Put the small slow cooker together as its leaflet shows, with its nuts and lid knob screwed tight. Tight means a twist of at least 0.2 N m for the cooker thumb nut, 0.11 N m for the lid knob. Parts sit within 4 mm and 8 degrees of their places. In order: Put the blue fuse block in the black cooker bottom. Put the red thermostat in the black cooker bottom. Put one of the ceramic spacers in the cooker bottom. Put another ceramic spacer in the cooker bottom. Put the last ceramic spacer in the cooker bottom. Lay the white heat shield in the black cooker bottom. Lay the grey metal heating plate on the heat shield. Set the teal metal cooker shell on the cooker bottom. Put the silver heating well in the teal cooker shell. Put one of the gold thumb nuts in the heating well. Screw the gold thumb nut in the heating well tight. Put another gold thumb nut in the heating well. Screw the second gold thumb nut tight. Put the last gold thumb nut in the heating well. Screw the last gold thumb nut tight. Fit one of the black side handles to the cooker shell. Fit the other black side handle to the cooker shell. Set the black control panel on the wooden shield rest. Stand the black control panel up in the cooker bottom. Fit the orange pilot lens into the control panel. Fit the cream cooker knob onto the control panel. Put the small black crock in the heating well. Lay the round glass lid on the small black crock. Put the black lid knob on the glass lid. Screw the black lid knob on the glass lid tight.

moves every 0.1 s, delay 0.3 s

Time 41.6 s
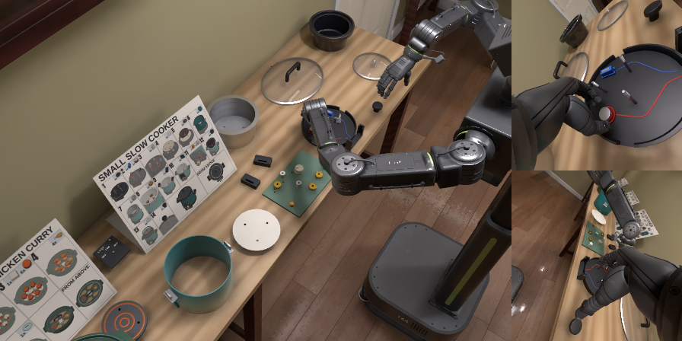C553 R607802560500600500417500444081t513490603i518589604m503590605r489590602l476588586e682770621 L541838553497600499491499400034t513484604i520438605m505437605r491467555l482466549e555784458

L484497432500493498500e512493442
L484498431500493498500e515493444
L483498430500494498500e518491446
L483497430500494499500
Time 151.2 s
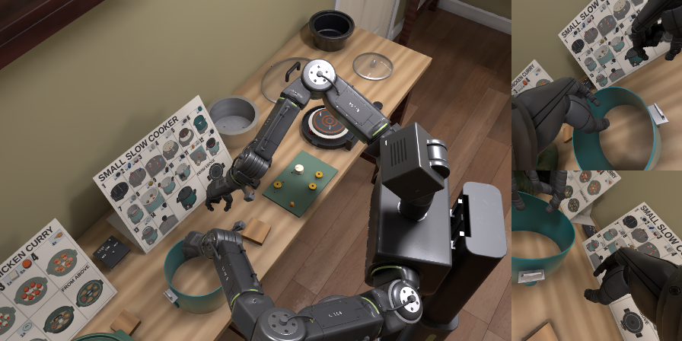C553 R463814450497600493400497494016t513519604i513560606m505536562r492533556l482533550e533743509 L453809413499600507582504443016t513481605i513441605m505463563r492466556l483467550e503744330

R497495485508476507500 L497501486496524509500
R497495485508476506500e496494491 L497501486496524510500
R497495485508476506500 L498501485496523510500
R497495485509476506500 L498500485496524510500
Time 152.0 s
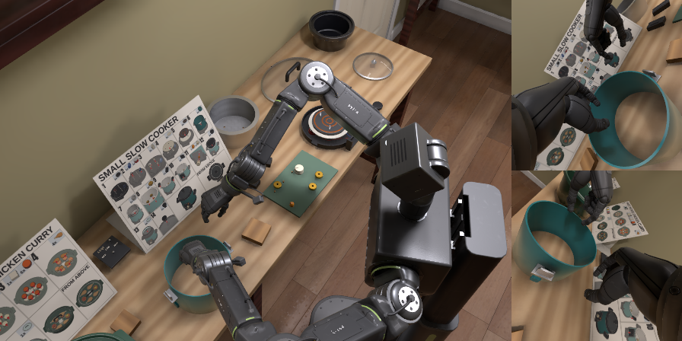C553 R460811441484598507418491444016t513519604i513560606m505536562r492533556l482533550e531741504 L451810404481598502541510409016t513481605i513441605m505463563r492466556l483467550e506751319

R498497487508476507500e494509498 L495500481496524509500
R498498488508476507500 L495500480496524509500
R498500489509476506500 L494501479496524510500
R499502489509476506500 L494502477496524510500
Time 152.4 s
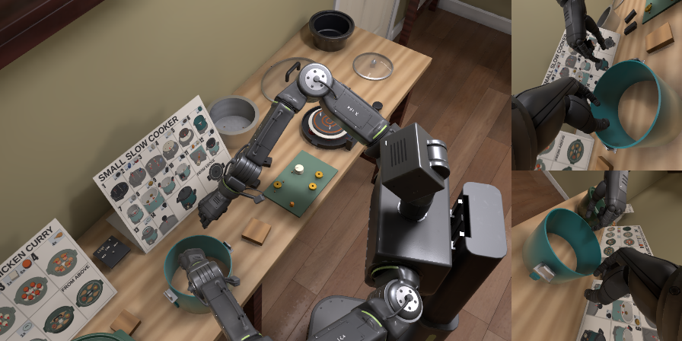C553 R459810437475596511436492424016t513519604i513560606m505536562r492533556l482533550e529741502 L449810398472596504515508401016t513481605i513441605m505463563r492466556l483467550e507757315

R500506491508477506500 L494504476496523510500e503512494
R500510493507481505500 L494508479497518508500
R500514496505486504500 L496511485497513506500
R501511498 L498510492498508503500
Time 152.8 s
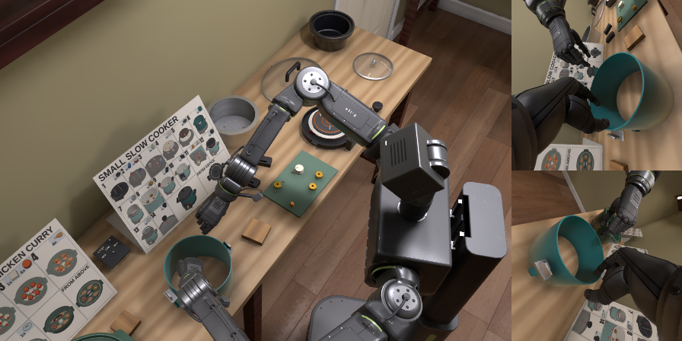C553 R458810433465593513458497409016t513519604i513560606m505536562r492533556l482533550e527744502 L447811392464593508488504401016t513481605i513441605m505463563r492466556l483467550e509763312

hold
hold
hold
hold
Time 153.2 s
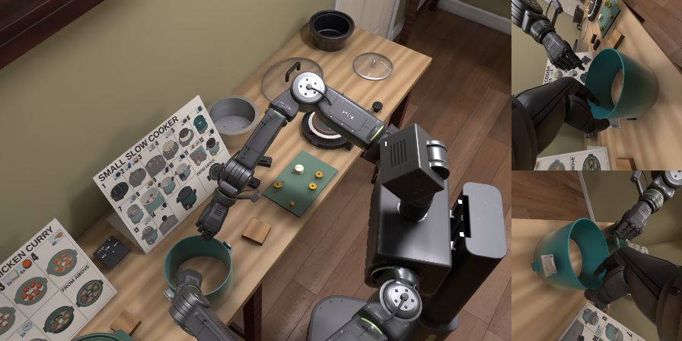C553 R457814431460591512472500404016t513519604i513560606m505536562r492533556l482533550e526748502 L445814387459591511474500403016t513481605i513441605m505463563r492466556l483467550e509765311

hold
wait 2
R502500502 L502499502
L502499503
hold
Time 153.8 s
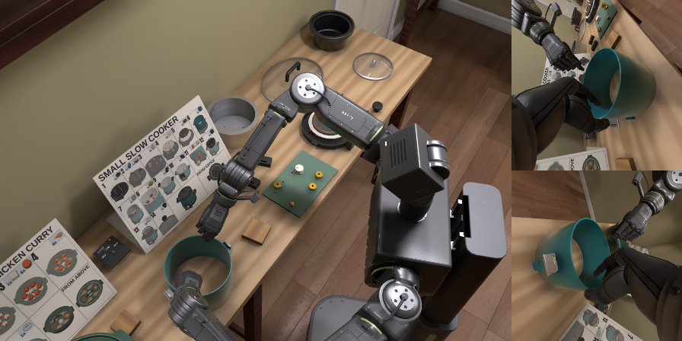C553 R457814431459591512473500404016t513519604i513560606m505536562r492533556l482533550e526748502 L445814387459591511473500404016t513481605i513441605m505463563r492466556l483467550e509765311

hold
hold
hold
R502506501 L502506501
R502512501500499500500 L502513501
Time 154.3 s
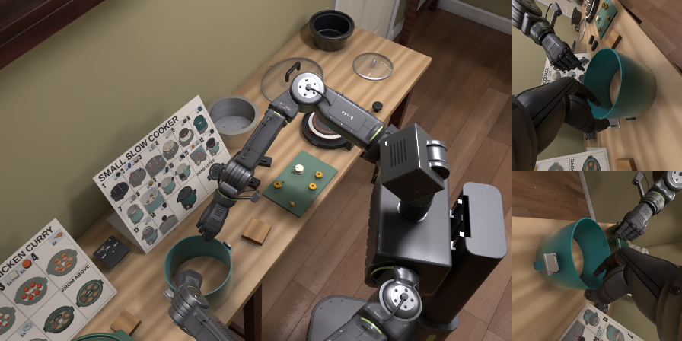C553 R457814432459591512473500404016t513519604i513560606m505536562r492533556l482533550e526748502 L445814387459591511473500404016t513481605i513441605m505463563r492466556l483467550e509765311

R502516501 L502517501
R502516501e495507497 L502517501
R502515501e496505497 L502515501
R502513500 L502512501
R502509500 L502508501
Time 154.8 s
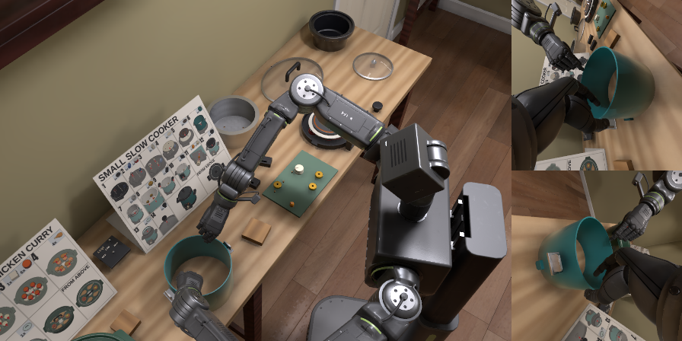C553 R457818432459591511474500404016t513519604i513560606m505536562r492533556l482533550e525750502 L445818387459591511473500404016t513481605i513441605m505463563r492466556l483467550e508767311

hold
hold
L501500500
hold
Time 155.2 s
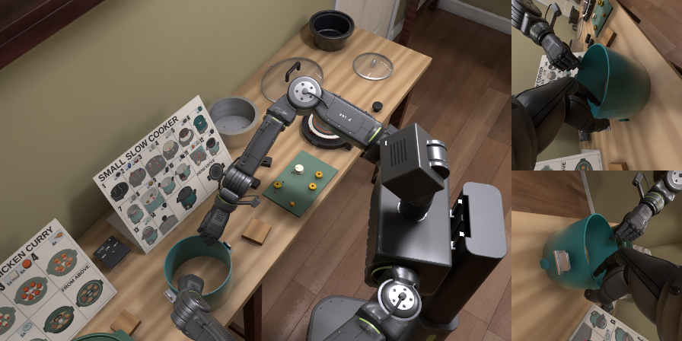C553 R457822432459591511474500404016t513519604i513560606m505536562r492533556l482533550e524751501 L445822387459591511473500404016t513481605i513441605m505463563r492466556l483467550e508768311

hold
Rt500502500i500496500 Lt500497500i500502500
Rt500505500i500494500 Lt500494500i500505500
Ri500493500
Rt500504500i500493499 Lt500495500i500505500
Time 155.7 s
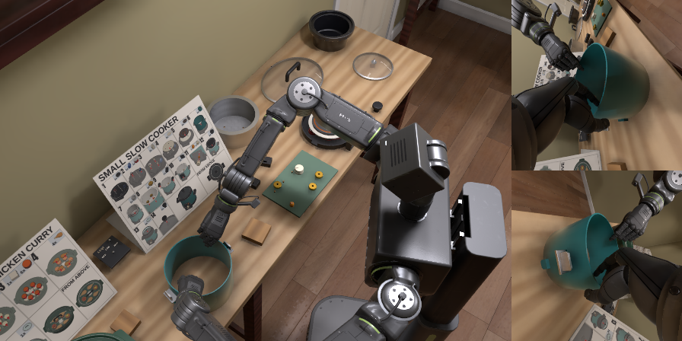C553 R457822432459591511474500404015t513519604i513559606m505536562r492533556l482533550e524751501 L445822387459591511473500404015t513480605i513441605m505463563r492466556l483467550e508768311

Rt500504500i500493500 Lt500495500i500505500
Ri501494500 Lt500495500i500505500
Rt500504500i501495500 Lt500495500i500505500
Rt500504500i501494499 Lt500495500i501505500
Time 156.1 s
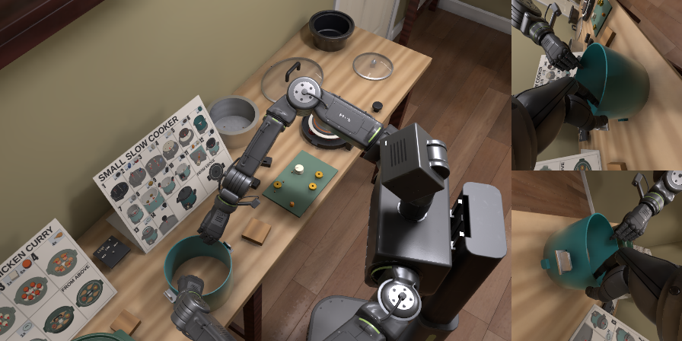C553 R457822432459591511474500404005t513525604i513550606m505536562r492533556l482533550e524751501 L445822387459591511473500404005t513473605i513448605m505463563r492466556l483467550e508768311

Rt500504500i501495499 Lt500495500i501505500
Rt500504500i500498500 Lt500494500i501506500
Rt500504500i499500500 Lt500497499i500504499
Rt500505500 Lt500493497i501508497m500500499r500500499l500500499
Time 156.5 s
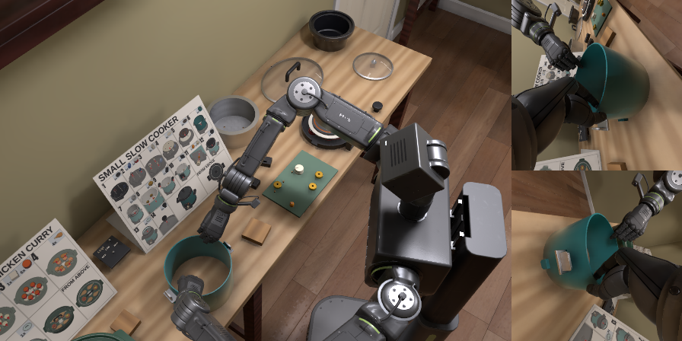C553 R457822432459591511474500404000t513529604i514545606m505536562r492533556l482533550e524751501 L445822387459591511473500404000t513468605i514453606m505463563r492466556l483467550e508768311

Rt500505500 Lt501486493i502515493m500500497r500500497l500500498
Rt500503499i501495499 Lt502480491i504520490
Rt501509496i503487495m500500498r500501498l500500499 Lt502481491m500500497l501500498
Rt502517492i504479490m500500497r500500497l500500498 Lt502481491m500500497r500500498l501500498
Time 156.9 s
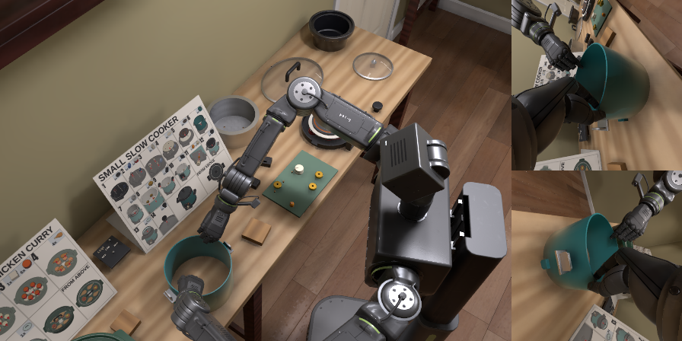C553 R457822432459591511474500404000t513533605i514546606m505536562r492533556l482533550e524751501 L445822387459591511473500404000t513466604i514455605m505463562r492466555l482467549e508768311

Rt502519491i504478489 Lr500500498
Rt502520491m500500497r500500498l501500498 Lm500500497r500500498l500500498
Rt502516493i503483492m500500497r500500498l501500498
Rr500500498 Lm500500497r500500498l500500498
Rt502517493m500500497r500500498l500500498
Ri503482492r500500498l500500498
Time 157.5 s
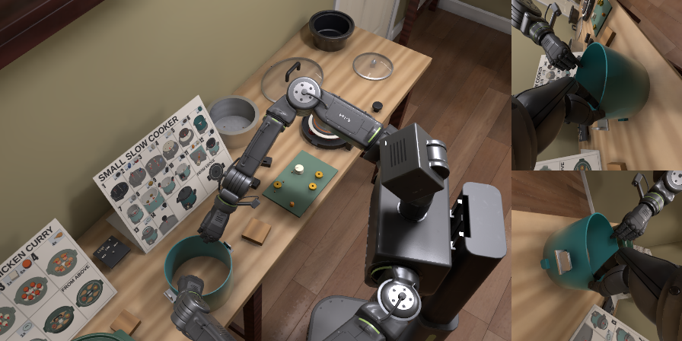C553 R457822432459591511474500404000t513534604i514543605m505536558r492533552l483533547e524751501 L445822387459591511473500404000t513465604i514455605m505463556r492466551l483467546e508768311

Lm500499498r500499498l500499499
Rt503518492i504481491m500500498r500500498l500500498
Rl500501498
R502494501t501509497i501489496m500501498r500501498 L502493501
R502484501 L502483501t501482492r499499499l500499499
R507475508m500501499l500501499 L507474508
R515470520500499500500t501510496i502488495r499501499 L516470520500499500500
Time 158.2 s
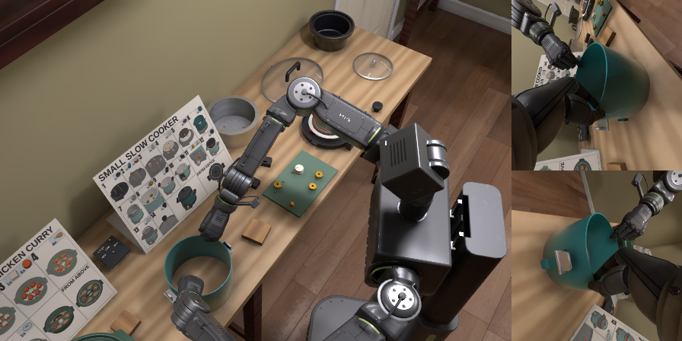C553 R457822432459591511474500404000t513534604i514544606m505537553r492534548l482534543e524751501 L445822387459591511473500404000t513465604i514455605m505462553r492465548l482466544e508768311

R523471534500498500500t502513495i503486494e528492534 L526471533500498500500e497479507
R530476546500497500500t502515494i503484493r499501500e536497543 L534475544500497500500
R532480550500497500500t502517493i503483492r500501500e540501544 L537480548500497500500
R532483549500497500500t503519492i504481491e541506542 L537483547500497500500
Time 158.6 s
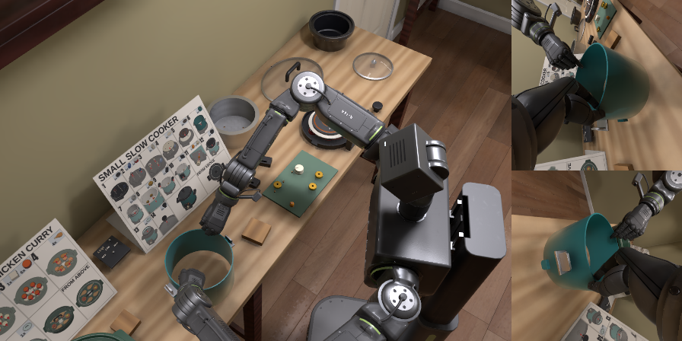C553 R460814436459591511474500403000t513534604i514544606m505538553r492535547l482535543e529748507 L448814392459591511474500403000t513465604i514456605m505462553r491465547l482465543e508764312

R528485542t503520491i504480490e537508535 L532485541
R522488533500498499500e530508527 L526487532500498500500
R515492522r500501500e520506517 L518491521
R509495512e510503508
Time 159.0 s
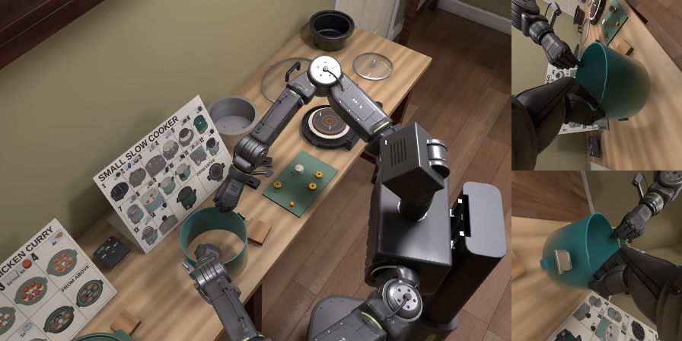C553 R469808451458590510477500403000t513534604i514543605m505538553r492535547l482535543e542749521 L459809407459591509477500403000t513465604i514456605m505462553r491465547l482465543e506756317

hold
hold
hold
hold
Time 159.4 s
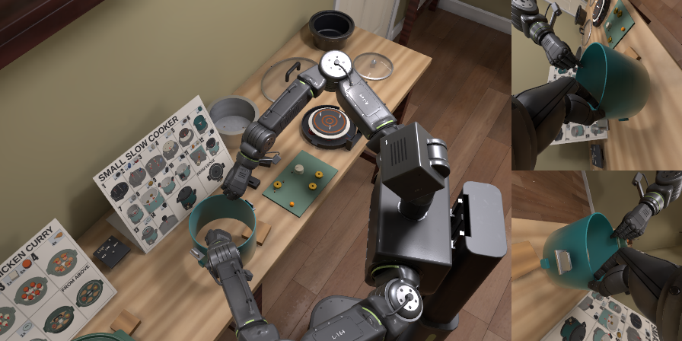C553 R473807457459591509479500402000t513534604i514543605m505538553r492536547l482535543e547750525 L463807412459591509479500402000t513465604i514455605m505462553r491465547l482465543e505753320

hold
B498495500
B494487500
B490478500
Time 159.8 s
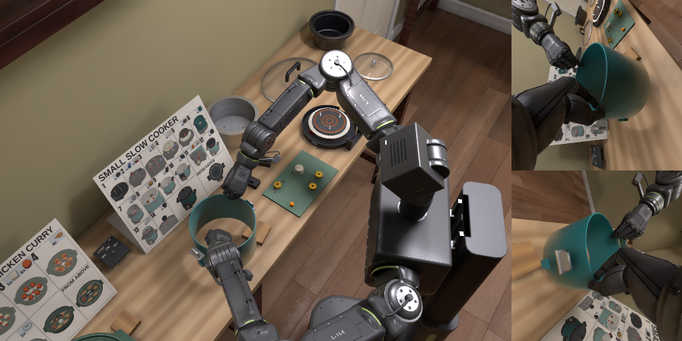C553 R473807457459591509479500402000t513534604i514544605m505538553r492536547l482535543e547750525 L463807412459591509478500402000t513465604i514455605m505462553r491465547l482465543e505753320

R504498504 B486469500
B482460500
B478453500
B475448501
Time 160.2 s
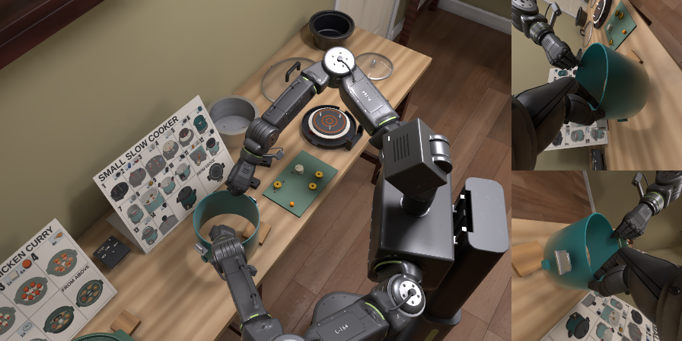C553 R478807464459591509479500402000t513534604i514544605m505538553r492536547l482535543e553750533 L468807419459591509478500402000t513465604i514455605m505462553r491465547l482465543e510752327

B473443501
B472439500
B471436500
B470436500
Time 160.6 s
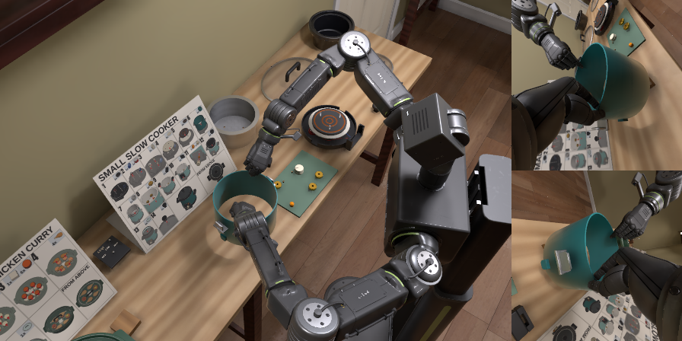C553 R492807483459591509479500402000t513534604i514544605m505538553r492536547l482535543e567750552 L482807438459591509479500402000t513465604i514455605m505462553r491465547l482465543e525753346

B470437500
B472439500
B474442500
Lt500482492i504520490r500499499 B476447500
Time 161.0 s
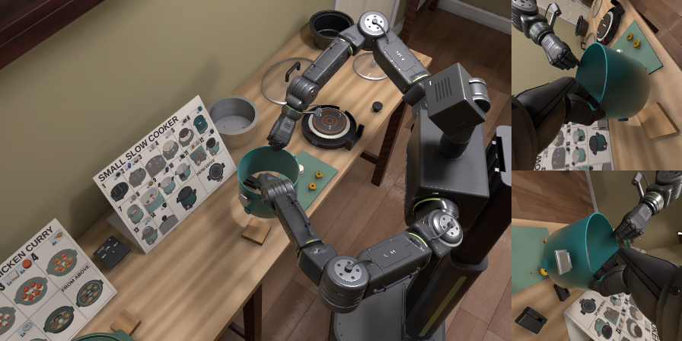C553 R510807508459591509479500402000t513534604i514544605m505538553r492536547l482535543e584750575 L500807463459591509479500402000t513465604i514455605m505462553r491465547l482465543e542753370

B478454500
L501499498 B482461501
B485469501
B489478500
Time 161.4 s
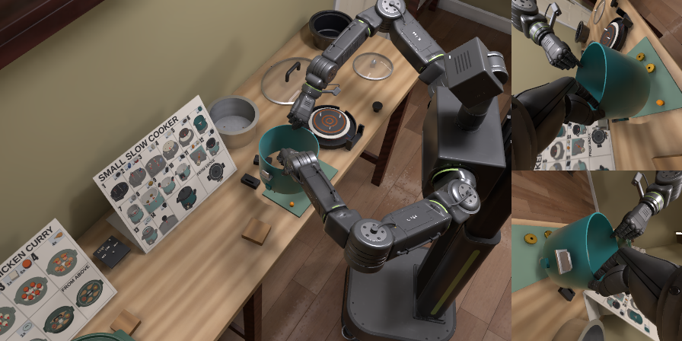C553 R524807528459591509479500402000t513534604i514544605m505538553r492536547l482535543e598750596 L515807483459591509479500402000t513465604i514455605m505462553r491464547l482465543e557753390

B494487500
hold
hold
hold
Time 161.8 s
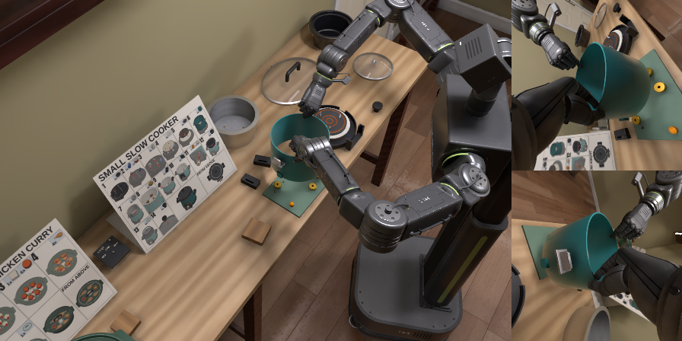C553 R531806537459591509479500402000t513534604i514543605m505538553r492536547l482535543e605750604 L522806492458591509479500402000t513465604i514456605m505462553r491464547l482465543e563753399

hold
hold
hold
hold
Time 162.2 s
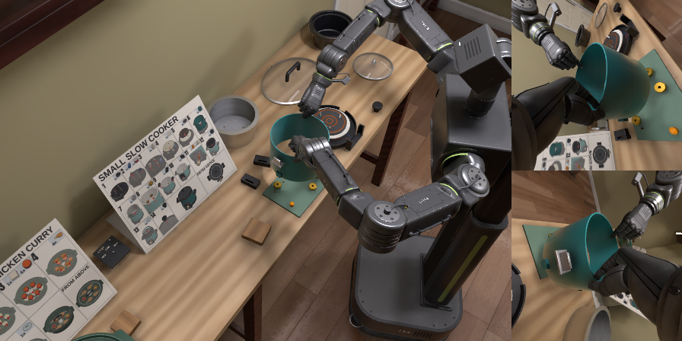C553 R530807536459591509479500402000t513534604i514543605m505538553r492536547l482535543e605750605 L521807491459591509479500402000t513465604i514456605m505462553r491464547l482465543e563753399

hold
hold
hold
hold
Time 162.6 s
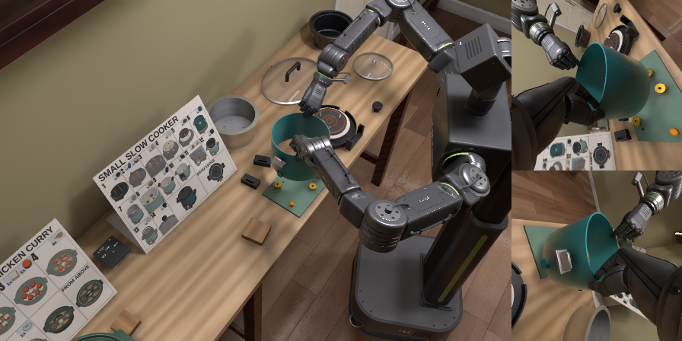C553 R531807536459591509479500402000t513534604i514544605m505538553r492536547l482535543e605750605 L521807492459591509479500402000t513465604i514456605m505462553r491464547l482465543e563753399

R507498508500499500500 L508498508500499500500
R513497518 L515497518
R521495532500498500500 L525495531500498500500
R528493543500497500500 L533492542500497500500
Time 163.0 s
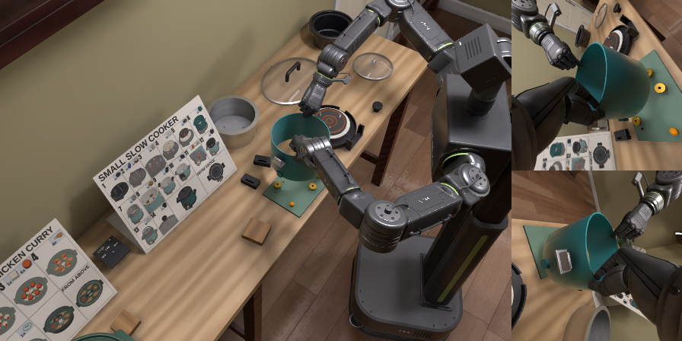C553 R531807537459591509479500402000t513534604i514544605m505538553r492536547l482535543e605750605 L521807492459591509479500402000t513465604i514456605m505462553r491464547l482465543e563752399

R532491550500497500500 L538491549500497500500e491470541
R535490553500496500500 L541490552500497501500e491470547
R536489555 L542489553500497501500e492473551
R536488555500496500500 L542488553500497500500e493478553
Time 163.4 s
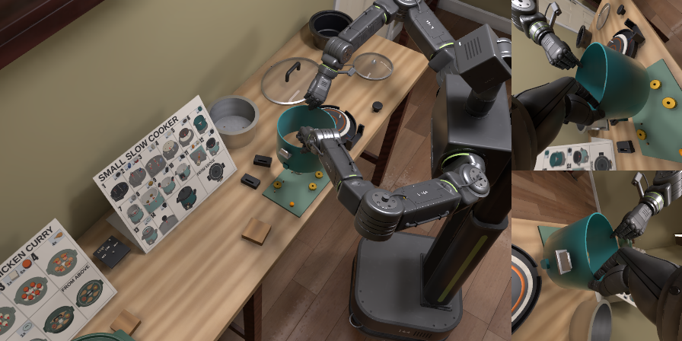C553 R538805548459591508482500402000t513534604i514543605m505538553r492536547l482535543e617755613 L529805503459591507482500402000t513465604i514456605m505462553r491464547l482465543e561746408

R536487554500496500500 L542488553501497500500e496481556
R535488554501496500500 L541488552501497500500
R533493550501497500500 L539493549501497500500
R529499545501497499500 L535499544500497500500
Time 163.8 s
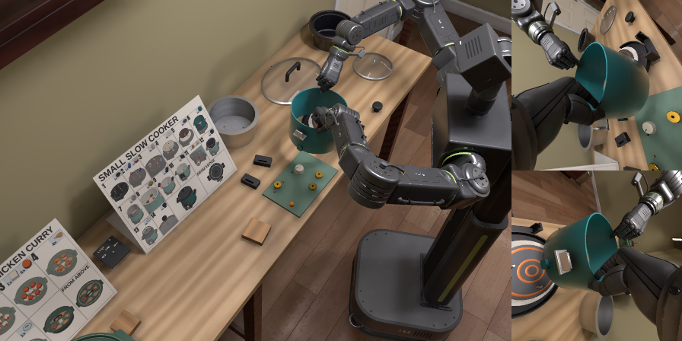C553 R549802566458590506485499401000t513534604i514544605m505538553r492536547l482535543e635762619 L542802520458591505485499401000t513465604i514455605m505462553r491464547l482465543e558738424

R521508532 L526508531
R513513519 L516513518
R506512508 L508512507501499500500
hold
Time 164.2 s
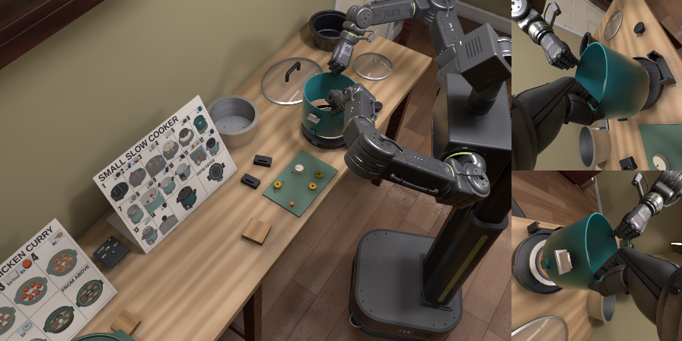C553 R558801581457590504489500401000t513534604i514544605m505538553r492536547l482535543e647768620 L553801535458590504489499401000t513465604i514455605m505462553r491464547l482465543e558735440

hold
R502499499
Rt502518492
hold
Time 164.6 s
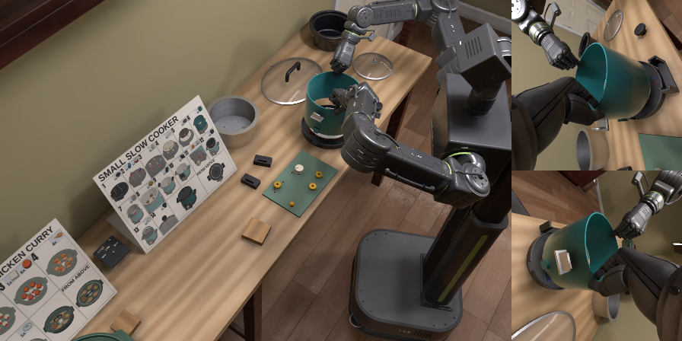C553 R559804583458591505489500401000t513534604i514544605m505538553r492536547l482535543e649769620 L554804537458591504490500401000t513465604i514455605m505462553r491464547l482465543e557737443

hold
R501500498 L500501498500501500500
R501502498500501501500 L499503498
R502504498 L499505498501502501500
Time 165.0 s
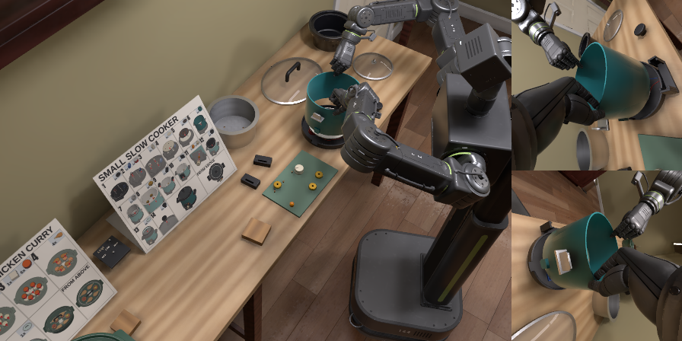C553 R559804583458591505489500401000t513534604i514544605m505538553r492536547l482535543e649769620 L555804538458590504490500401000t513465604i514455605m505462553r491464547l482465543e557738443

R502506499 L500506498
R501506499 L501506498
R501506499 L501507498500500500500
R501506499501500500500 L501507498
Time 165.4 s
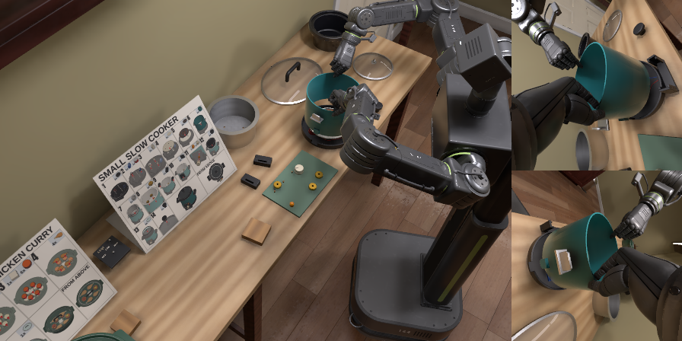C553 R559806583458591505488500401000t513534604i514543605m505538553r492536547l482535543e650770620 L554806537457590505488500401000t513465604i514456605m505462553r491464547l482465543e556739443

R501506499 L501507498
R501506499 L501506499
R501506499 L501506498
R501506499 L501506498
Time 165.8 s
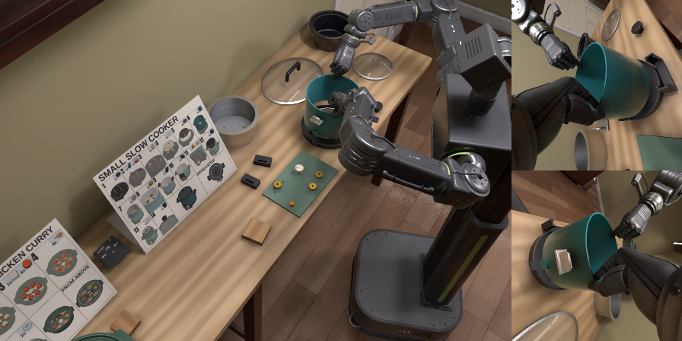C553 R559808583458590505488500401000t513534604i514544605m505538553r492536547l482535543e650770620 L554808537457590505488500401000t513465604i514455605m505462553r491464547l482465543e555741443

R502506499 L501506498e499502503
R502506499 L501506498
R502506499 L501506499
R501506499 L501506498
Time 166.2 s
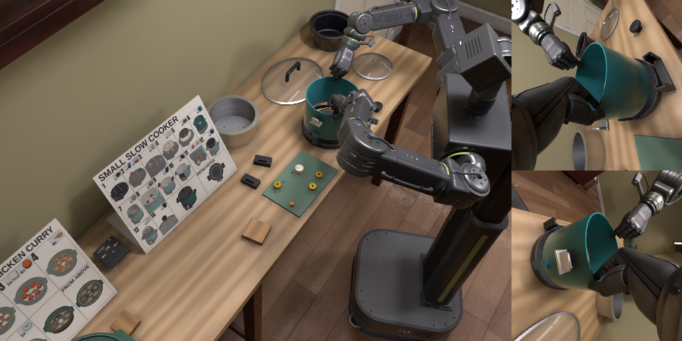C553 R559810583458590505488500401000t513534604i514544605m505538553r492536547l482535543e650770620 L554811537457590505488500401000t513465604i514455605m505462553r491464547l482465543e555742444

R501506499 L501506498
R501506499 L501506498
R501506499 L501507498
R501506499 L501507498
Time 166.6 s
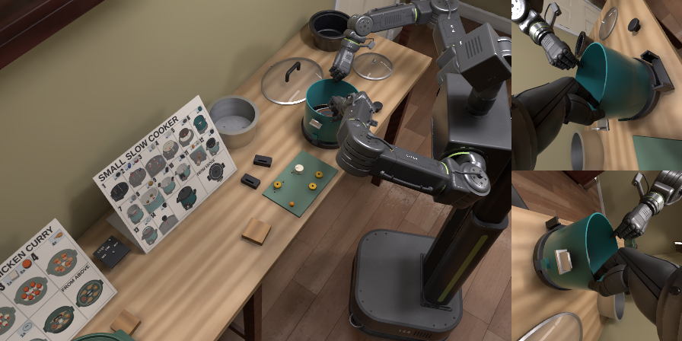C553 R559813583458590505488500401000t513534604i514544605m505538553r492536547l482535543e650770620 L554813537457590505488500401000t513465604i514455605m505462553r491464547l482465543e554743444

R501506499 L501506498
R501506499 L501506498
R501506499 L501506499
R501506499 L501506499
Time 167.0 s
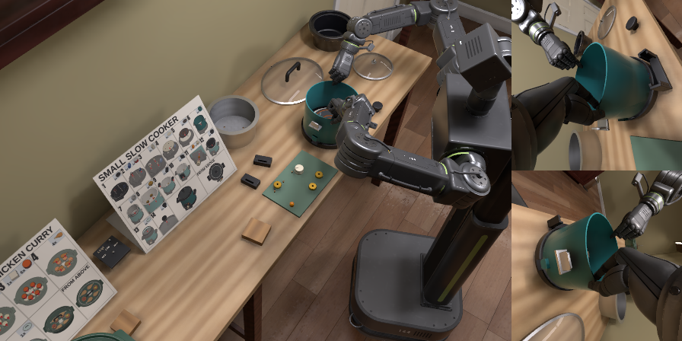C553 R559815583458590505488500401000t513534604i514544605m505538553r492536547l482535543e650771620 L554815537457590505488500401000t513465604i514455605m505462553r491464547l482465543e554745445

R501506499 L501506499
R501506499 L501506498
R501506499 L502506498
L502504498
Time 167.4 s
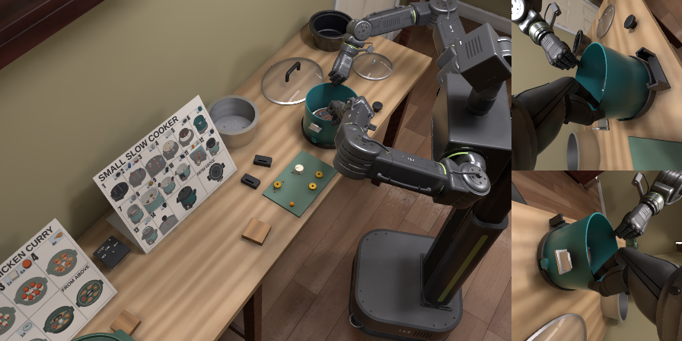C553 R559818583458590505488500401000t513534604i514543605m505538553r492536547l482535543e650771620 L554818537457590505488500401000t513465604i514456605m505462553r491464547l482465543e553747445

hold
hold
R501499499 L501499499
hold
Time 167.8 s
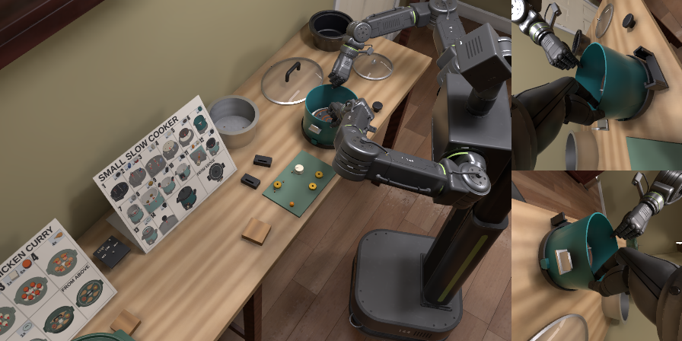C553 R559819583458590505488500401000t512534604i514543605m505538553r492536547l482535543e650771620 L554819537457590505488500401000t513465604i514455605m505462553r491464547l482465543e552749445

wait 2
R501499499
hold
Rt502512495i502486494 Lt501488495i503514494
Rt501503499i501497499 Lt500497499i501503499
R501500499t499499500i498501500 Lt500501500i500499500
Rt498499500 Lt500501500i500499500
Rt499498500i498501500 Lt500502500i500499500
Rt500498500i499502500 Lt500502500i500498500
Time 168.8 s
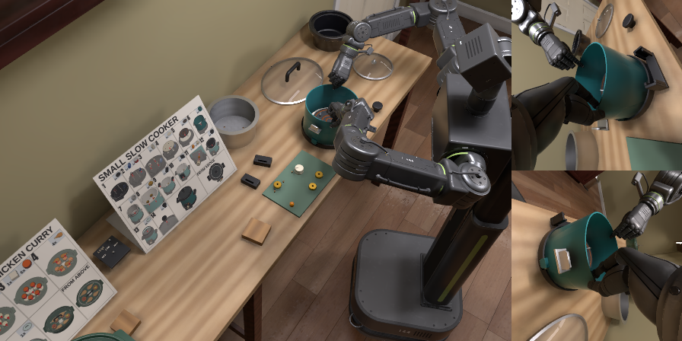C553 R559819583458590505488500401000t514533604i518545606m505538553r492536547l482535543e650771620 L554819537457590505488500401000t513466604i514454605m505462553r491464547l482465543e553748445

Rt500493500i499508499m500500502r500500501l500500501 L500500498t500507500i499493500m500500502r500500501l500500501
Rt500488500i498515498m500498504r500500503l500498504 Lt500512500i499489499m500499503r500503503l501502502
Rt500490500i499512499m500499506r500499504l500499504 Li499490500m500501504r500501504l500502504
Ri499506500m500500503r500498506 Lm500501506r500502504l500501503
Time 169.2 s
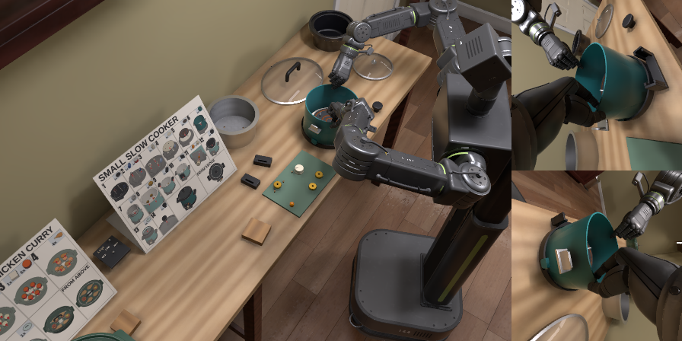C553 R559819583458590505488501401000t513531604i514547606m505538553r492536547l482535543e650771620 L554819537457590505488500401000t512468604i514452606m505462553r491464547l482465543e553749445

Rm500500502l501499502 Lr500500505l500500502
Rm500500502l501499503 Lm500499503l501500501
Rr500500502 Lm500500502l501500501
Rm500500502 Lr500500502l500500501
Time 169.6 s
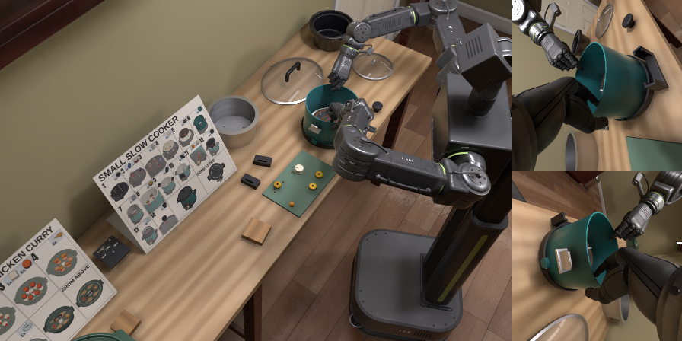C553 R559819583458590505488501401015t512521604i512559605m505537558r492535553l482534547e650771620 L554819537457590505488500401014t512479604i513442605m506463559r491466551l482467546e552749445

Rm500500502l500500501 Ll500500501
Lm500500501l500500501
Rm500500502 Ll500500501
Ll500500501
Rm500501501 Ll500500501
Ll501500501
R501496499 L501495499
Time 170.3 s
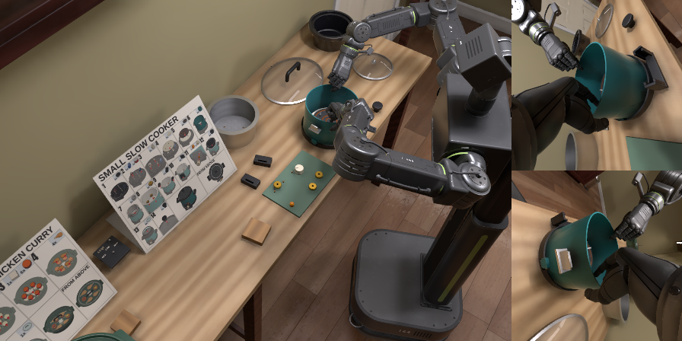C553 R559819583458590505488501401015t512520604i512559605m505536562r492534555l482532550e650771620 L554819537457590505488500401015t512480604i513441606m506463562r491466556l482467549e552749445

R501489499 L500483499
R499479498 L494474496500500498500
R491471494 L477472488499499493500
R481467489500499500500 L458477480499498488500
R471469484 L443484474499497484500
R466474482500498500500 L439489473499496484500
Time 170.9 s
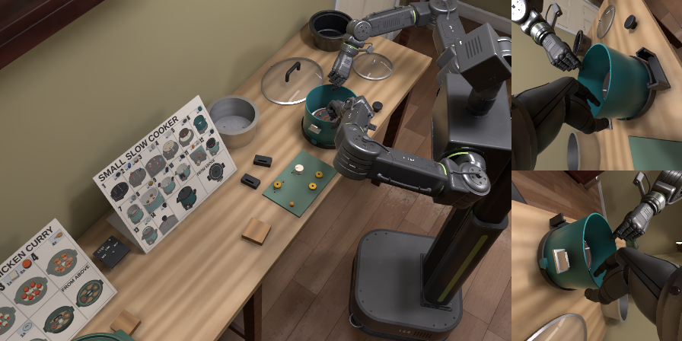C553 R559815583458590505488500401015t512520604i512559605m505537562r492534555l482532550e649770620 L553814537458591505488500401015t512480604i513441606m506463562r491466556l482467550e554744443

R470480484 L447493477500497486500
R478485488 L462495482500498489500
R489490493 L479497488500499493500
hold
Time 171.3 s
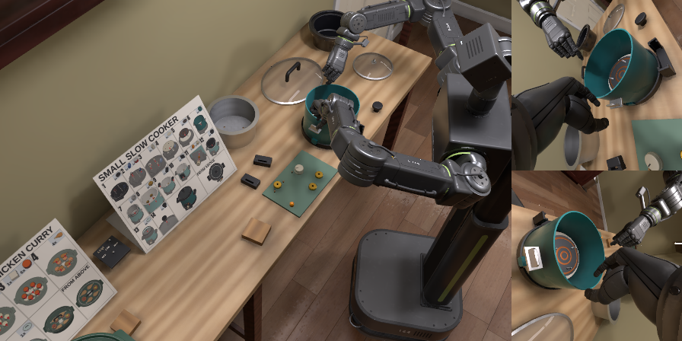C553 R550806579458591505490501401015t512520604i512559605m505537562r492534555l482532550e638765620 L536810529473596502492500400015t512480604i513441606m506463562r491466556l482467550e553746434

hold
hold
L500499499
hold
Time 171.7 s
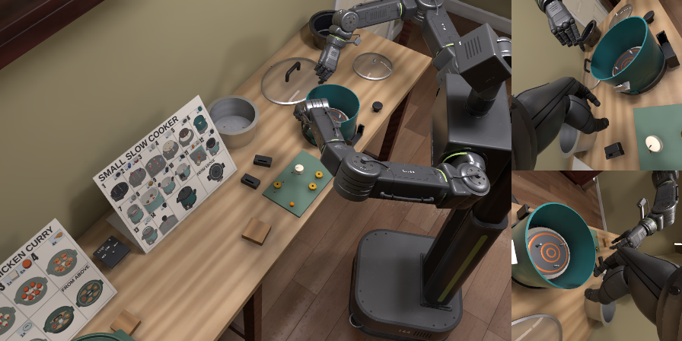C553 R546803577458591505490500400015t512520604i512559605m505537562r492534555l482532550e635764619 L529809526481598502493500400015t512480604i513441606m506463562r491466556l482467550e552750431

hold
hold
R501499498 L501499498
R501499497
